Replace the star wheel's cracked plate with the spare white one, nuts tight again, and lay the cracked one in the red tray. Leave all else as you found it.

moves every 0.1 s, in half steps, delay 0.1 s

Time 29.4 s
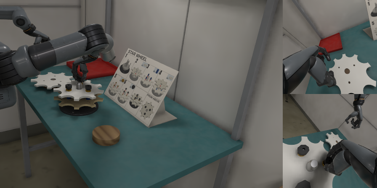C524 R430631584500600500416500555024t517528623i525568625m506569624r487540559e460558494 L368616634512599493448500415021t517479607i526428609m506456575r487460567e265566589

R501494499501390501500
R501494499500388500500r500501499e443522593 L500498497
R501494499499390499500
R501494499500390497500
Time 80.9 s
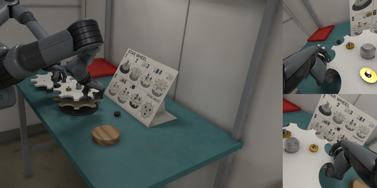C524 R453644551491598515585500552008t517528607i525561608m506544574r487540566e459547461 L405644584517598497485500401008t517472607i525439608m506456573r487460565e336554613

R499498499503500500500t503520491i498480488m500500497r500500497 Lt503480491i498521487m500500497r500500497
R499496499506500497500t504521491m500500497r500500497 L500496497503502497500m500500497r500500497
R499488499m500500497r500500497 L500488497i498522487m500500497r500500497
R501478499m500500497r500500497 L500478497501502499500m500500497r500500497
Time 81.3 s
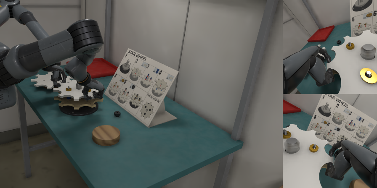C524 R452644551492598518585498552006t516530607i525560609m506544570r487540562e459547460 L405644584518598499485502401007t517471607i525439609m506456570r487460562e336554612

R500468500 L499468499
R499464499i498479486m500500497r500501497 L499464499i498522484m500500497r500499497
R499462499 L499464499
R500462500m500500497r500501498 L499464499m500500497
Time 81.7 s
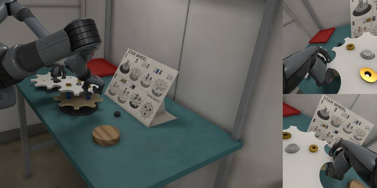C524 R453637551492598518585497552006t517530606i525561609m506544566r487541559e458546457 L405637584519598499485502401006t517470607i525439610m506456566r487459558e334551612

R500460497 L500460497r500499499
R504458493 L503458494
R516462479501502499500m500501499r500501499e486500455 L521460485500506500500
R534470458501506499500e483514432 L544468468500510500500
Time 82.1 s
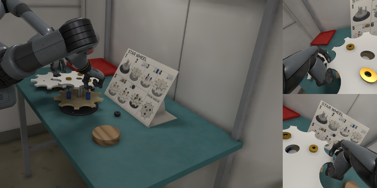C524 R453630550492598518585497552006t517530606i525560609m506544564r487541557e456545451 L405630583519598499485502401006t517470607i525439610m506456564r487458557e330548611

R551482438500510500500e481534412 L564480454500512500500
R560496427501510501500e475554404 L575494443500514500500
R561506423501510501500e468562408 L580504441501514499500
R558508423500512500500e462562416 L580508441500514497500
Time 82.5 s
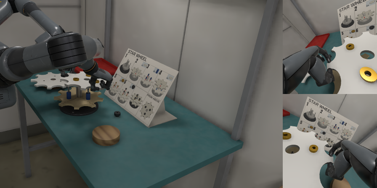C524 R463625539494598519589497546006t516530606i525560609m506545563r486542556e452552433 L418626574518598498477502403006t517470607i525439610m506456564r487458557e343546607

R558508425499512499500 L578508443499514499500
R557508427499512499500 L578508443499516499500
R558510425500512500500 L580508441499516499500e568510452
R560510424500512500500 L581508440499516499500e565514450
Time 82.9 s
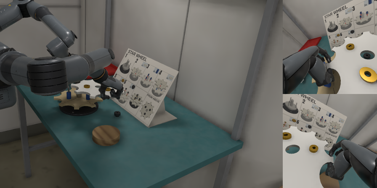C524 R477627522495598519593497537006t516530606i525560609m506545563r486542556e443564417 L435628562517598496469502405006t517470607i525439610m506456564r487458557e361549599

R560510424501510499500 L580508438500516497500
R558510425500510497500t504519492i498478485r500501500 L580508438500516497500
R551516424499512499500e459512473 L575514437500514497500
R540528421500512500500e458504477 L563526433499514499500
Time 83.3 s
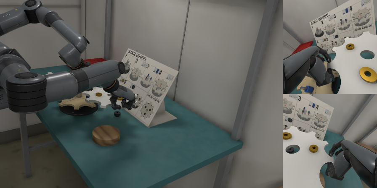C524 R492630503497598520596497527006t516530606i525560609m506545563r486543556e433573407 L455631548517598495458502409006t517470607i525439610m506456564r487458557e375553587

R522544422501510499500e456494481 L540544430499514499500
R499560428e455482483 L512558432499510499500
R476566439499502499500e460468488 L485566439
R461568452e469464494 L465570450499504499500
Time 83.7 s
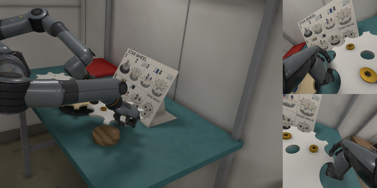C524 R496639488498598520598497521006t516530606i525560609m506545563r486543556e423572402 L462640535516598494453502412006t517470607i525439610m506456564r487458557e385560576

R458562466e479472498 L461564463
R465552476e490478501 L466552471
R475540483e499484504 L476540481
R484532493 L487530490t504481492i499522482m500499499r500499500
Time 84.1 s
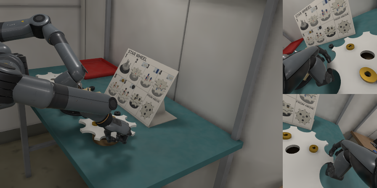C524 R489653479499598519598497520006t516530606i525560609m506545563r486543556e418566402 L455653526517598493452502412006t517470607i525439610m506456564r487458557e389566571

R492528500 L493526496
R497524503 L497522500
R497516503 L500516500
L500508500
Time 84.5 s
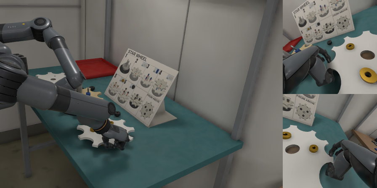C524 R488660478499598519598497520006t516530607i525560609m506545563r486543556e420565403 L453660525517598493452502412007t517471607i525440610m506455563r486457557e390569569

R497502503
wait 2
Rt502510496i499488493 Lt502490496i499512493
Rt500501500i500499500 Lt500500501i500501500
Rt500499500i500501500 Lt500501500i500499500
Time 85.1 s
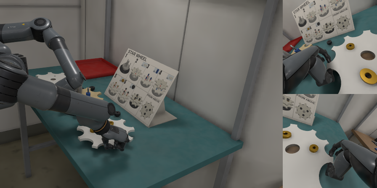C524 R487660477499598519598497520007t516529607i525560609m506545563r486543556e421565403 L454660525517598493452502412008t517471607i525439609m506455563r486457557e390570569

Rt500498500i500501500 Lt500502500i500499500
Rt500497500i500501499 L499502501500500500500t500503500i500499499
R499502501500500500500t500497500i500501499 L499502501t500504501i500498500
R499500501t501491500i501510499m500499504r500498504 Lt501509500i501490500m500501504r500501504
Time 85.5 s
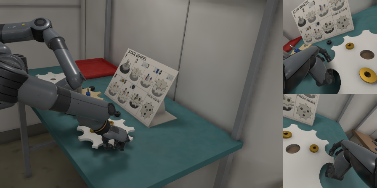C524 R487660478499598519598497520011t516526607i525563609m506545563r486543556e421565403 L453661524517598493452502412011t516474607i525437609m506455563r486457557e390570569

R499500501i501512499m500500506r500497506 Lt501506500i501489500m500502507r500501505
Rt501496500i501508500m500500506r500498507 Lt501503500i501493500m500501508r500501505
Rt501501500i500502500m500500506r500499506 Lt500499500i500499500m500500507r500501505
Rm500500505 Lt500499500m500500505r500501504
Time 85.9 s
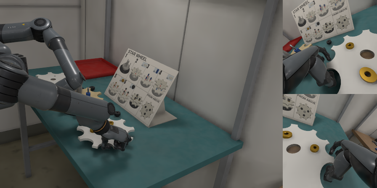C524 R487660478499598519598497520024t517519607i526574609m506545569r487540563e421565403 L453661524517598493452502413022t517480608i526427609m506456571r487458562e390570569

R500498500i500499500m500499504 Lm500500503r500501504
Rr500500501 L500498500
R499498499 L500496500
R500496500m500500501
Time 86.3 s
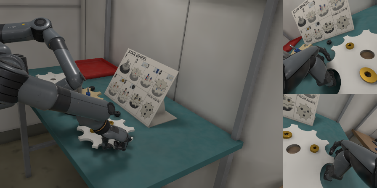C524 R487660478499598519598497520021t517521607i526573609m506544574r487540566e421565403 L453661524517598493452502413021t517480608i526428609m506456574r487459566e390570569

R500496500 L499496501
R500486500 L499488501
R499468501 L500474500
R499456501 L500466500
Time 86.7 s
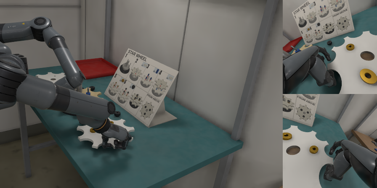C524 R487658478499598519598497520021t517521607i526573609m506544575r487540566e420565403 L453658525517598493452502413021t517480608i526428609m506456575r487459567e390569569

R499452499 L499464501
R500464500 L500472500
hold
R500498500
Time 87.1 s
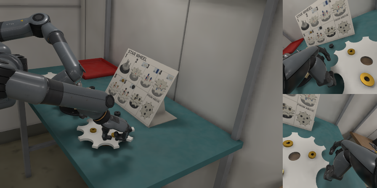C524 R487649478499598519598497520021t517521607i526573609m506544575r487540566e415563401 L453652525517598493452502413021t517480608i526428609m506456575r487459567e388565571

hold
hold
Rt500499501i500501502
Rt500494508i500508510m500501511
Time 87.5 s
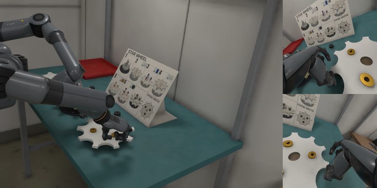C524 R487649478499598519598497520021t517521607i526573609m506544575r487540566e414563401 L454652525517598493452502412021t517480608i526428609m506456575r487459567e388565571

Rt499483514i501520515m500515534
Rt500472513i502526512m500538545
Rt500474507i502520505m500558536
Rm500544516
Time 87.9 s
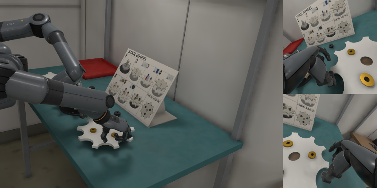C524 R487649478499598519598497520068t517499623i528598625m506567617r487540566e415563401 L454652525517598493452502412021t517480608i526428609m506456575r487459567e388565571

Rt500493499i501506499m500526502
Rm500511499
hold
hold
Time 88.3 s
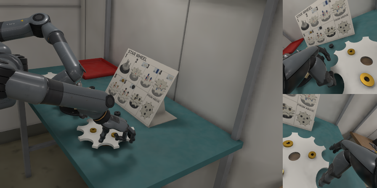C524 R487649478499598519598497520096t517488622i529605624m506605625r487540566e415563401 L453652525517598493452502412021t517480608i526428609m506456575r487459567e388565571

hold
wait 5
R514492514t500509502i500497501m500498500 L499478501
R531488531t500514502i499492501m500492500 L494452506
R555494561t500516501i499489500m500489499 L483424523
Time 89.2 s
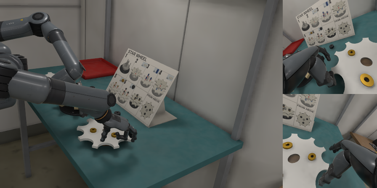C524 R489648480499598519598497520096t517492623i529602625m506606625r487540566e416563402 L453649525517598493452502412021t517480608i526428609m506456575r487459567e388564571

R567498588t500512500i499491499m500489499 L470410544
R545492613497498500500t500510500m500488500 L450424569
R505480624496496499500t500512500i499494499m500487500 L432450593500502503500
R460468621494494497500t500515500i499489500m500488500 L420466604
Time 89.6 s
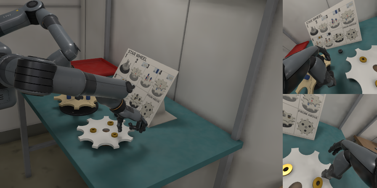C524 R499647500498598518598498521066t517508624i528591625m506590624r487540566e437563412 L445633536517598493451502413021t517480608i526428609m506456575r487459567e379553582

R426462610494494497500t500513500i499487500m500488500 L416478606
R413460603494494497500i499488500m500488500 L416482603501500504500
R412462598493496499500t500501500i499489500m500489500e555486575 L417484604
R414466598493494499500t500502500i500495500m500495500e555480592 L422486606500502503500
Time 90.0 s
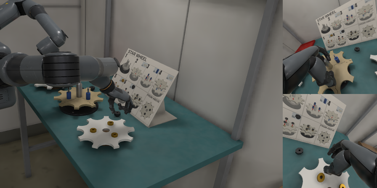C524 R484639523499599514597498525036t517522624i526576625m506575624r487540566e450562425 L427627558516598493450502413021t517480608i526428609m506456575r487459567e357547600

R413464603493494499500t500498500m500500501e552478606 L420486607500502503500
R412464604493494501500t501508498i500497499m500497499r500500499e544478619 L417484607
R412462604494494500500t500501500i500498500m500499500r500500501e533476627 L419482606
R412464601493494499500t500506499i500497500m500496499r500500499e519476633 L420482604501500501500
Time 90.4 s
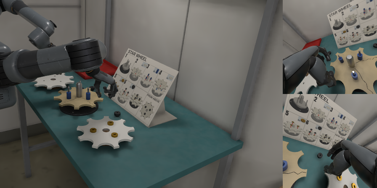C524 R465631546498600509596499529029t517525623i526571624m506570624r487540566e461558447 L409624582515599492449501414021t517480608i526428609m506456575r487459567e324547611

R413464600493494499500t500498501i500500501m500500501r500500501e503480637 L422484603501500504500
R412464601494494500500t500498500e491482633 L420482604
R412466601494494500500m500501500e478486631 L420482607501502501500
R412482601493492499500e465492630 L422482606
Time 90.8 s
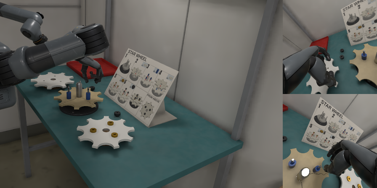C524 R448624565499600504595499533028t517525624i526570625m506570625r487540567e462553477 L394621601514599493449501414021t517480608i526428609m506456575r487459567e290555607

R417504596496492499500 L423482604501500501500
R440542567497496500500 L423484601500500503500
R469574537500498500500 L432484593
R490580513 L450488569
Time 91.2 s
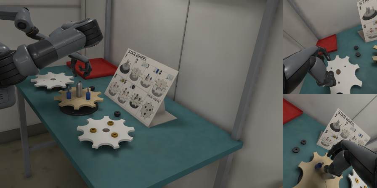C524 R431625584500600499593500537030t517524623i526570625m506570624r487540567e454554502 L376617624513599492448500414021t517480608i526428609m506456575r487459567e269563594

R500568500 L467492544
R503556497 L484496521501500501500
R500544497
R500526500
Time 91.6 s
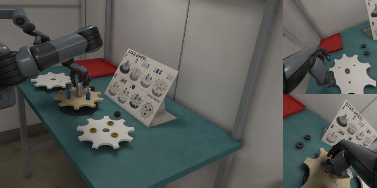C524 R429642585500600500593500537030t517524623i526570625m506570624r487540567e454561508 L368615635512599493448500415021t517480608i526428609m506456575r487459567e265565589

R500508500 L500500500
L499498499
hold
hold
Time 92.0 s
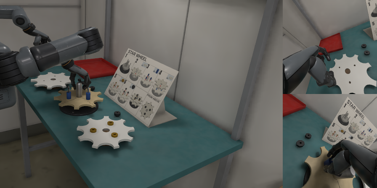C524 R429644586500600500593500537030t517524623i526570625m506570624r487540567e454562509 L368615635512599493448500415021t517480608i526428609m506456575r487459567e265565589

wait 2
Rt500505500i499493499m500496500
hold
Rm500496500
R501500499t500503500i500496500m500495500
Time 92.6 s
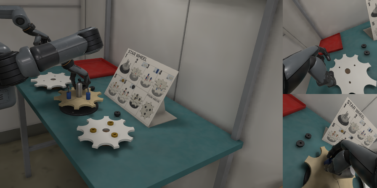C524 R429644586500600500593500537021t517528623i525564624m506566624r487540567e454562509 L368615635512599493448500414021t517480608i526428609m506456575r487459567e264565589

Rt500503500i500496500
Rt500503500m500495500
Rt500504500i500496500m500501500
Rt500502500i500499500m500499500 L500500500
R499498499t500507498i500497499m500496498r500500498
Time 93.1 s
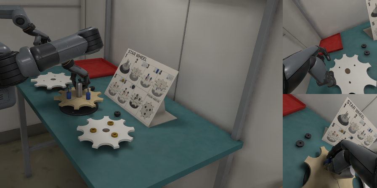C524 R430644585500600500593500537016t517530624i525561625m506562625r487540567e454562508 L368615635512599493448500414021t517480608i526428609m506456575r487459567e264565589

R499494499t501510497i500496498m500494498r500500497
R500480500t501507498m500495498
R501464499t501508498i500495499m500494498r500500497
R501446499r500500497
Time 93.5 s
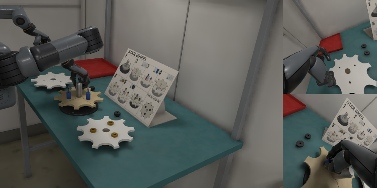C524 R430642585500600500593500537014t517532623i525561624m506563625r487540564e454562508 L368615635512599493448500414021t517480608i526428609m506456575r487459567e265565589

R500434500r500500497
R500432500t500509497i500495498r500500497
R501430496r500500497
R514434472497508500500t500510497
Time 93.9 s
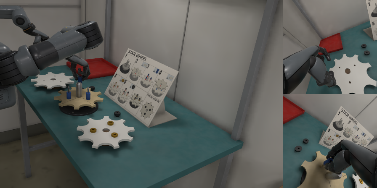C524 R430629585500600501593500537013t517531623i525560625m506562624r487540561e454556505 L368615635512599493448500414021t517480608i526428609m506456575r487459567e265565589

R529442444499516499500m500494498r500501498
R542474414500524500500t501511497i500495499
R550504391500530500500t502512497i500494499m500493498r500501499
R556522386499532501500m500493497r500501499
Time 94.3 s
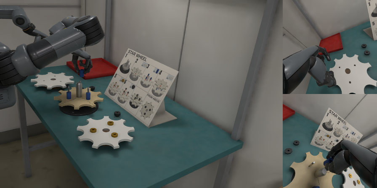C524 R435618574500600500596500527013t517531623i525560624m506562625r487541558e457550493 L368615635512599493448500415021t517480608i526428609m506456575r487459567e265565589

R556528386497532500500r500501499e522502408
R553532386497532500500r500501499e515504407
R553530386499532499500
R554530387499532499500
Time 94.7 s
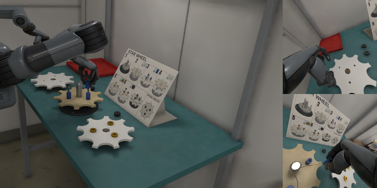C524 R447623550500600500600500504013t517531623i525560625m506561624r487542557e462551473 L368615635512599493448500415021t517480608i526428609m506456575r487459567e265565589

R554532387497532500500
R554542387497530500500
R549550396500528500500
R533564422500522500500
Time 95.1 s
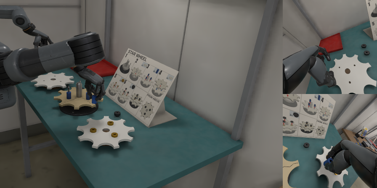C524 R459631525500600500598500481013t517531623i525560625m506561624r486543557e461556450 L368615635512599493448500415021t517480608i526428609m506456575r487459567e265565589

R522572451497514500500
R511560477
R504544493499502499500e508506514
R500532500
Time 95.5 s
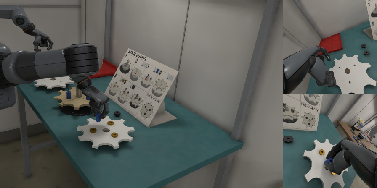C524 R465644513499600500595500470013t517531623i525560625m506561624r486543557e460561442 L368615635512599493448500415021t517480608i526428609m506456575r487459567e265565589

R499522501
R499512499 L499500499
hold
hold
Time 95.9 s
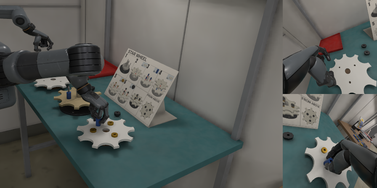C524 R465649513500600500595500469013t517531623i525559625m506561624r486543557e462561445 L368615635512599493448500414021t517480608i526428609m506456575r487459567e264565589

L503500500
Rt500510497i500496498m500496498
Rt500503499i500499499m500498499
R501502499t500499500i500501500m500501500
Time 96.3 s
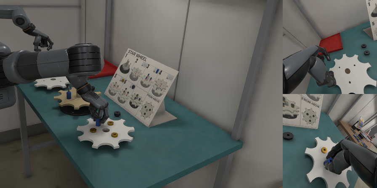C524 R465649513500600500595500469013t517531623i525559625m506561624r486543557e462561445 L368615635512599493448500414021t517480608i526428609m506456575r487459567e265565589

R501500499t500499500i500501500m500501500
R501498499t500498500i500502500m500502500
R500498500t500498500i500503500m500502500
R500492500t500494500i501507500m500506500r500499502
R500474500i501508500m500506500r500499505
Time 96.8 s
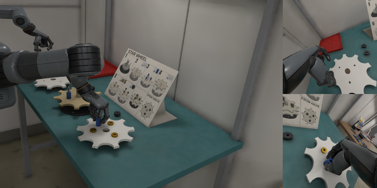C524 R465649513500600499595500469018t517528623i525562624m506564624r486543557e462561445 L368615635512599493448500414021t517480608i526428609m506456575r487459567e265565589

R496454504500502500500t500497500r500499505
R477436525500506500500r500499506
R456428552500512500500r500499505 L497500500
R436438577500518500500r500499504e519472608
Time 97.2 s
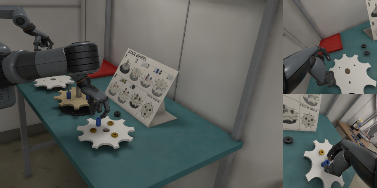C524 R463640515500600500595500467030t517524623i526570624m506570624r487541562e461559445 L368615635512599493448500415021t517480608i526428609m506456575r487459567e265565589

R422452594500522500500e516476639
R417462598500524500500r500500501e496468653
R414466598499524501500e468446653
R415466596500524500500e441436642
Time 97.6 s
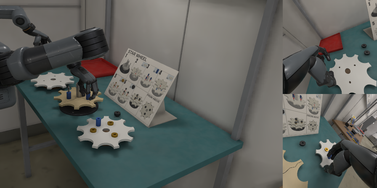C524 R447628534500600500588500453030t517524623i526570624m506570624r487540566e463553472 L368615635512599493448500414021t517480608i526428609m506456575r487459567e264565589

R416470594500524500500e427446625 L499500499
R416484597501524501500e428476621
R422508591501522501500e433498608
R447544563501514501500e446512584 L503500500
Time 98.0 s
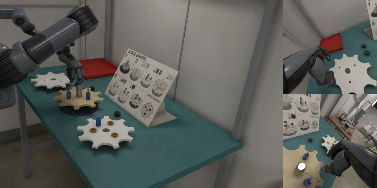C524 R428623554500600499578499437030t517524623i526570624m506570624r487540566e448542501 L367615635512599493448500414021t517480608i526428609m506456575r487459567e264565589

R473570535503508500500e470528558
R491572511e491534534
R500564500501500501500
R501552499
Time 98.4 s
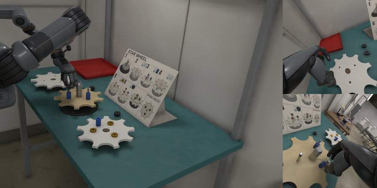C524 R420633564501600499573499431030t517524623i526570624m506570624r487540566e440547516 L368615635512599493448500414021t517480608i526428609m506456575r487459567e265565589

R501542499
R500524500
R500508500
L499500499
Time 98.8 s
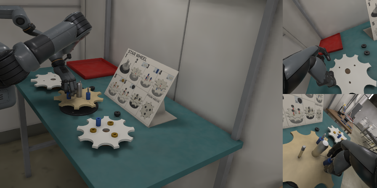C524 R420644564500600499573500432030t517524623i526570624m506570624r487540566e440552518 L368615635512599493448500415021t517480608i526428609m506456575r487459567e265565589

hold
hold
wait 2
Rt500505500i500496500m500496500
hold
